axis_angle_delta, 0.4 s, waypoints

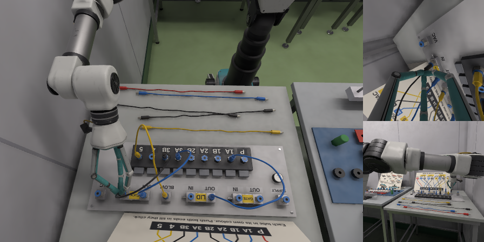R 695 -560 93, 68 -1 -73, -39 84 -37, 0, tips 0 -3 200, 0 5 200, -5 4 201. Base. Camera 762 -381 654, -43 0 -90, 3 100 -1

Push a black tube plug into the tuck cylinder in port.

position: 0.0 -0.1 0.2; rotation: -0.08 1.00 0.04 0.6; gripper: 5.6; thumb: 0.0 3.1 -1.5; index: -3.2 -2.4 -2.1; middle: 3.7 -2.3 -2.2
base: 0.0 0.0 0.0
